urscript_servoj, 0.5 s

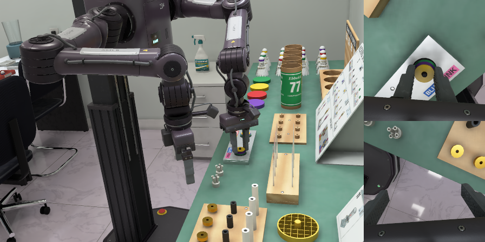R joints 64 86 -73 115 -82 -3 82, 364 -386 114, -1 5 -100, 59 -80 -5, 110. L joints 87 -11 -113 71 -68 4 127, 429 -110 37, 0 0 -100, -72 -70 0, 28. Torso joints 729. Camera 771 -1191 618, -41 83 -38, 91 40 -11
servoj([1.1177, 1.4957, -1.2744, 2.0130, -1.4301, -0.0501, 1.4395]) # right
rq_move(0) # right
servoj([1.5196, -0.1910, -1.9676, 1.2333, -1.1879, 0.0768, 2.2182]) # left
rq_move(190) # left
set_torso([0.729])

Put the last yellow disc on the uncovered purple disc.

servoj([1.5672, 1.4445, -1.7483, 2.0260, -1.4092, -0.0824, 1.4193]) # right
servoj([1.5184, -0.1921, -1.9688, 1.2321, -1.1868, 0.0765, 2.2184]) # left
rq_move(211) # left
